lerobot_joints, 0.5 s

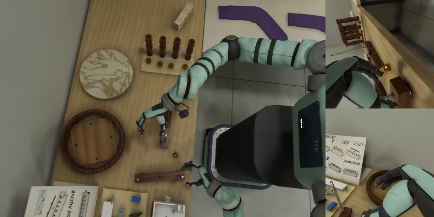R joints 61 29 -36 94 67 -72 94, 582 28 1032, -1 71 -71, 100 1 -1, 54, tips 13 6 105, 18 72 105, 4 73 105. L joints 45 66 -82 128 -8 -49 38, 424 157 833, 78 14 -61, -18 98 0, 54, tips 13 -6 105, 18 -73 105, 3 -73 105. Torso joints 254. Base. Camera 543 150 1841, 1 -25 -97, -99 -11 2
{"right_j1.pos": 61.3, "right_j2.pos": 29.3, "right_j3.pos": -36.4, "right_j4.pos": 94.3, "right_j5.pos": 66.7, "right_j6.pos": -71.8, "right_j7.pos": 93.7, "right_grip.pos": 67, "right_thumb_x.pos": 12.5, "right_thumb_y.pos": 5.6, "right_thumb_z.pos": 104.6, "right_index_x.pos": 18.1, "right_index_y.pos": 72.3, "right_index_z.pos": 105.5, "right_middle_x.pos": 3.6, "right_middle_y.pos": 72.8, "right_middle_z.pos": 105.2, "left_j1.pos": 45.2, "left_j2.pos": 66.0, "left_j3.pos": -81.7, "left_j4.pos": 128.1, "left_j5.pos": -8.2, "left_j6.pos": -49.3, "left_j7.pos": 37.5, "left_grip.pos": 68, "left_thumb_x.pos": 12.9, "left_thumb_y.pos": -5.9, "left_thumb_z.pos": 104.7, "left_index_x.pos": 17.7, "left_index_y.pos": -72.8, "left_index_z.pos": 105.3, "left_middle_x.pos": 3.4, "left_middle_y.pos": -73.0, "left_middle_z.pos": 105.2, "t1.pos": 253.5, "forward.pos": 0.0, "left.pos": 0.0, "turn_left.pos": 0.0}

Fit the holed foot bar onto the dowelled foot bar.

{"right_j1.pos": 70.8, "right_j2.pos": 11.6, "right_j3.pos": -41.2, "right_j4.pos": 71.9, "right_j5.pos": 55.8, "right_j6.pos": -63.9, "right_j7.pos": 92.7, "right_grip.pos": 68, "right_thumb_x.pos": 12.6, "right_thumb_y.pos": 5.4, "right_thumb_z.pos": 104.6, "right_index_x.pos": 18.0, "right_index_y.pos": 72.5, "right_index_z.pos": 105.5, "right_middle_x.pos": 3.7, "right_middle_y.pos": 73.0, "right_middle_z.pos": 105.2, "left_j1.pos": 45.2, "left_j2.pos": 66.0, "left_j3.pos": -81.7, "left_j4.pos": 128.1, "left_j5.pos": -8.3, "left_j6.pos": -49.3, "left_j7.pos": 37.5, "left_grip.pos": 68, "left_thumb_x.pos": 12.9, "left_thumb_y.pos": -4.8, "left_thumb_z.pos": 104.0, "left_index_x.pos": 17.7, "left_index_y.pos": -73.3, "left_index_z.pos": 105.1, "left_middle_x.pos": 3.4, "left_middle_y.pos": -73.4, "left_middle_z.pos": 105.3, "t1.pos": 253.5, "forward.pos": -0.1, "left.pos": 0.0, "turn_left.pos": 0.0}
